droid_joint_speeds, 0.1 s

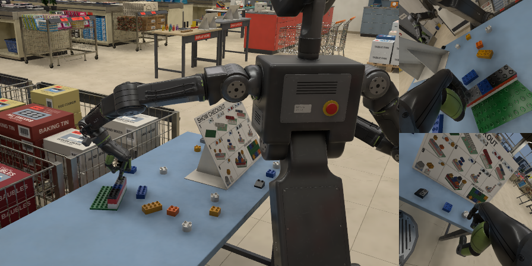R joints 1 40 -31 136 32 -72 6, 310 -117 99, 0 0 -100, 71 71 0, 26, tips 16 18 106, 16 76 108, 6 43 74, -10 40 67, -21 39 60. L joints 10 82 -42 57 128 -86 -141, 233 588 65, 0 0 -100, 18 98 0, 0, tips 21 -44 80, 18 -47 124, 6 -43 74, -10 -40 66, -22 -39 60. Torso joints 466. Base. Camera -1139 473 748, 93 -12 -35, -12 -99 2

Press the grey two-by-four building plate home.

[-0.01, 0.01, 0.01, 0.00, 0.02, 0.02, -0.01, 0.72, 0.000, 0.000, 0.000, 0.000, 0.000, 0.000, 0.000, 0.000, 0.000, 0.000, 0.000, 0.000, 0.000, 0.000, 0.000, -0.05, 0.19, 0.02, 0.17, 0.12, -0.01, 0.06, 1.00, 0.000, 0.000, 0.000, 0.000, 0.000, 0.000, 0.000, 0.000, 0.000, 0.000, 0.000, 0.000, 0.000, 0.000, 0.000, 0.001, 0.000, 0.000, 0.00]
